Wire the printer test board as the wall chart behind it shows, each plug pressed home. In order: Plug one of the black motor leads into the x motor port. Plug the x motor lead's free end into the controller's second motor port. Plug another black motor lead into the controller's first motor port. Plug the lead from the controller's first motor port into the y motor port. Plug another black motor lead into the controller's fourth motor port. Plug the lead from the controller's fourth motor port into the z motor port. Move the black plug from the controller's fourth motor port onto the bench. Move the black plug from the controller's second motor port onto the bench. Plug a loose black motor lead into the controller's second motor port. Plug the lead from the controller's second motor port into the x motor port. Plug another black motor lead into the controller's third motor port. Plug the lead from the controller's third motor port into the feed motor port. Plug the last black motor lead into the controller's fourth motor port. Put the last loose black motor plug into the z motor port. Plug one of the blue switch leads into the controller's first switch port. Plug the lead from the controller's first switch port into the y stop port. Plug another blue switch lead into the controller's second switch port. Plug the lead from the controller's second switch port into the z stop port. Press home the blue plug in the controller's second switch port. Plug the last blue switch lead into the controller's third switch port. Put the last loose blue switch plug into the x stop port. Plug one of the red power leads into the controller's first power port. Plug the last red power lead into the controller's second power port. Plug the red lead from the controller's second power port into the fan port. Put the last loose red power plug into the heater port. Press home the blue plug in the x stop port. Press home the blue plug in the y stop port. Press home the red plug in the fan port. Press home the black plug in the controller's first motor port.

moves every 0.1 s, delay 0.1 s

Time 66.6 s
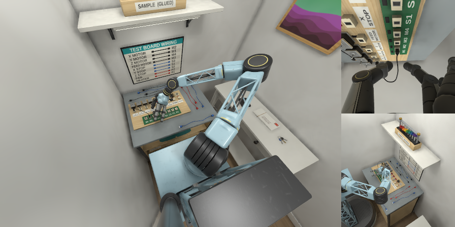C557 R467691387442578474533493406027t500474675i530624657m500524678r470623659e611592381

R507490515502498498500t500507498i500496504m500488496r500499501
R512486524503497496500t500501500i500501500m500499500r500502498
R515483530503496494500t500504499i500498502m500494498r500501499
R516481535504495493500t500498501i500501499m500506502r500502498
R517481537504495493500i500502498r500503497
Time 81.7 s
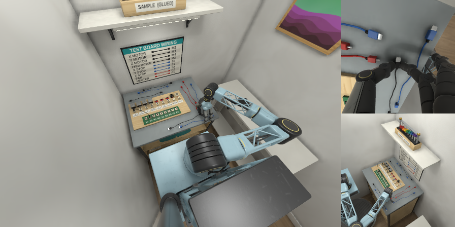C557 R572718395496600491554495416011t500480676i530594676m500515678r470594676e656645319

Rt500499500
Rt500499500m500500499
Rt500496500m500503500
Rt500493500i500513494m500508500r500513494
Ri500517491r500520489
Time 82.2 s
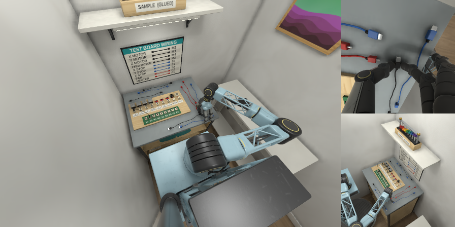C557 R572718395496600491554495416017t500477676i530595676m500517678r470595676e656645319

Rt500497500i500517490r500522486
Rt500501500i500514490
Rt500501500i500513490r500511491
Ri500510492
R499499500502501497500i500506495r500505496
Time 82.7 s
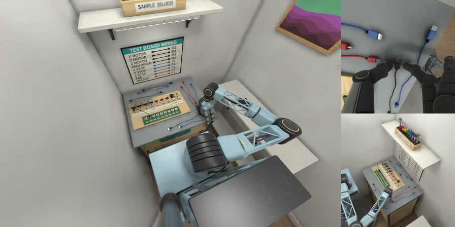C557 R572718395496600491554495416026t500474676i530622660m500524678r470622659e656645319

R498499500504502494500
R497499499507502490500i500501499e499492509
R497499498508502488500
R496499497509502486500e496473523
R496500498509503486500e494464529
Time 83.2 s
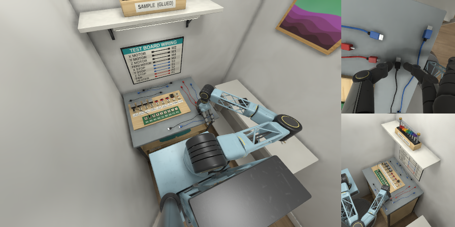C557 R571717395513599503550496414026t500474676i530624657m500524678r470625657e655638325

R496500498509503486500
R496500498508503486500
R496500499508503486500e483478538
R496501499508503485500e478468546
R497501498508503485500e473465549
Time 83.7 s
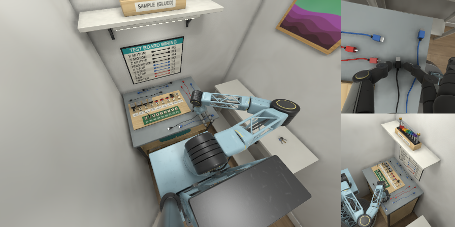C557 R570718394537591516544498410026t500474676i530625657m500524678r470625657e648625344

R497502498507503485500e468470551
R497500499507503485500e463473552
R497501499507503485500e459477552
R497502498507503485500e454483551
R497502498506503486500e451486548
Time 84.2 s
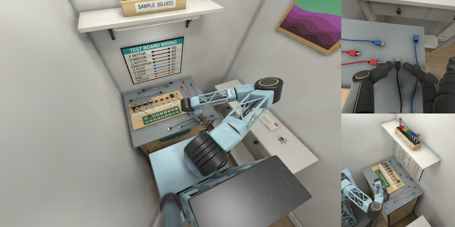C557 R569718394560575526540500408026t500474676i530625657m500524678r470625657e629611369

R497501499505503487500e453487543
R497501500504503489500e457489536
R498500500503502492500e466491525
R499500500502502495500e477494516
hold
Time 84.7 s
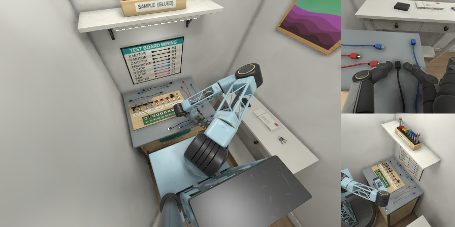C557 R568717394572563529537501407026t500474676i530625657m500524678r470625657e612606384

hold
R500501500499500500500
hold
hold
R500500500499498501500e499491499
